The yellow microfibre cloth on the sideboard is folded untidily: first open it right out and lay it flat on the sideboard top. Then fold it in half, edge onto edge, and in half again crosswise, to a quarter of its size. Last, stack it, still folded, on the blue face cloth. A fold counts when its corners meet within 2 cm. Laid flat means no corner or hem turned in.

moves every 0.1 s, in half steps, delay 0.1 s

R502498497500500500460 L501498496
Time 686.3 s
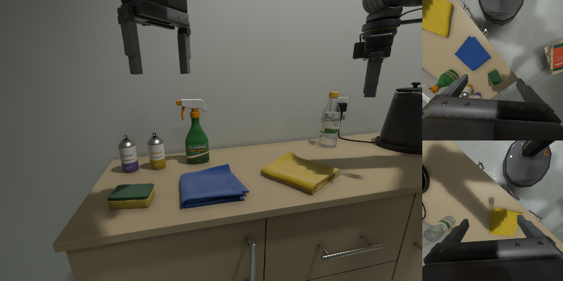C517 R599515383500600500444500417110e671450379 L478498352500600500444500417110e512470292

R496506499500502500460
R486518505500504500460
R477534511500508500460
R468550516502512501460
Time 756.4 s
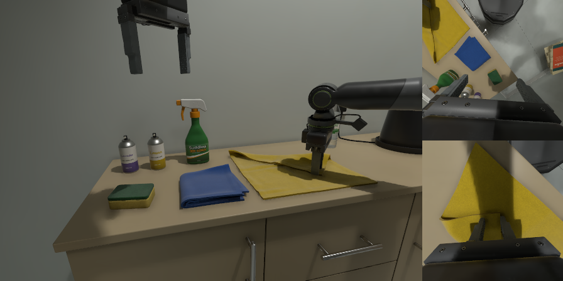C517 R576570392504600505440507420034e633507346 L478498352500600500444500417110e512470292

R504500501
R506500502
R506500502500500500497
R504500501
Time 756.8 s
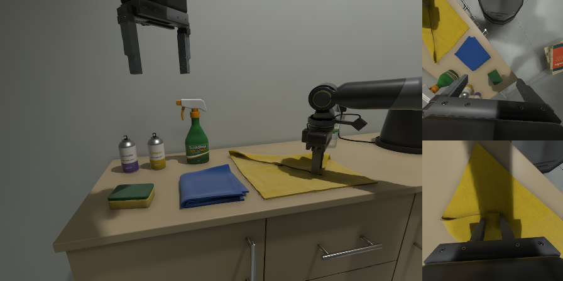C517 R577570393504600505440506421028e633507346 L478498352500600500444500417110e512470292

R504498501500500500497
R504498501
R504500501500500500497
R504500501
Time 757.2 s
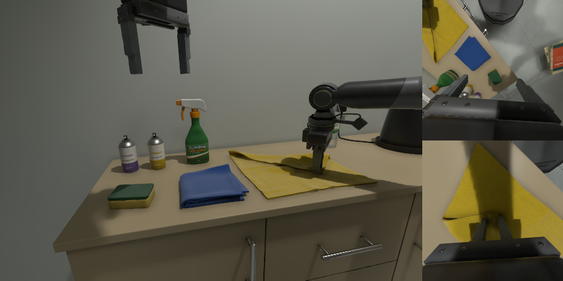C517 R577570394503600505440506421022e634506347 L478498352500600500444500417110e512470292

R504498501500500500497
R503498502
R503500502501500498497
hold
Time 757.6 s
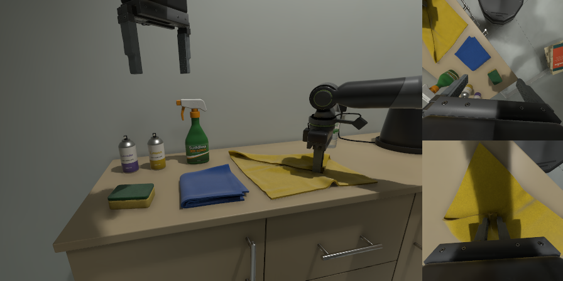C517 R578570395504600505440506421016e634506348 L478498352500600500444500417110e512470292

R503498500500500500497
R503498502
R503498500500500500497
hold
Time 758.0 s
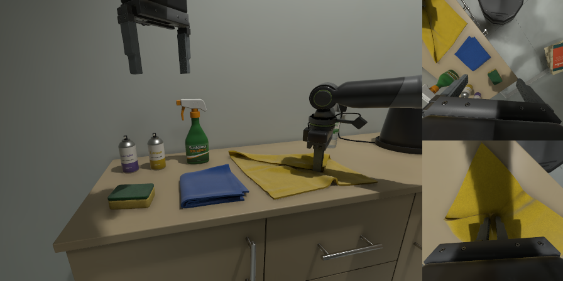C517 R578570395504600505440506421011e634506348 L478498352500600500444500417110e512470292

R500500497500500500497
hold
R500498497502500501497
R500494497
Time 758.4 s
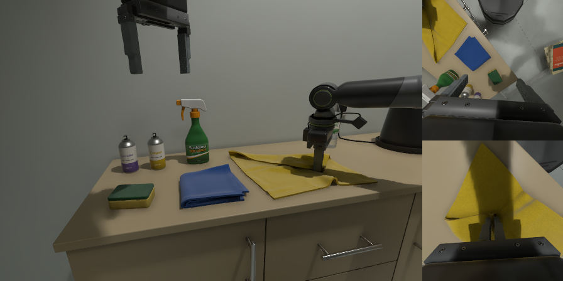C517 R578570395504600505440506421004e634506348 L478498352500600500444500417110e512470292

R501488498
R501484498
R501482498
R500486497500500500507
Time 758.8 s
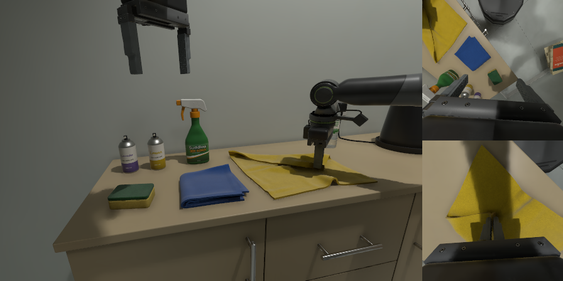C517 R578567395504600505440506421004e635505349 L478498352500600500444500417110e512470292

hold
hold
R501498498
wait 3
R503484510500496497500
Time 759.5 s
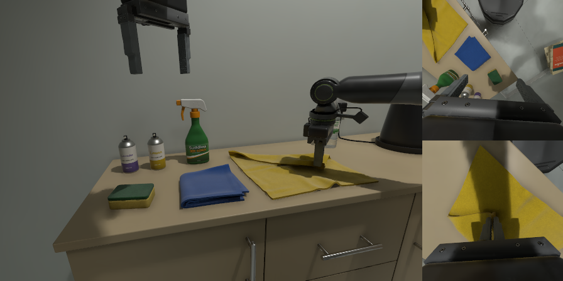C517 R578567395503600505440506421004e635505349 L478498352500600500444500417110e512470292

R507470525499492494500
R511460543499488492500
R515454558498484489500
R517452569498482489500
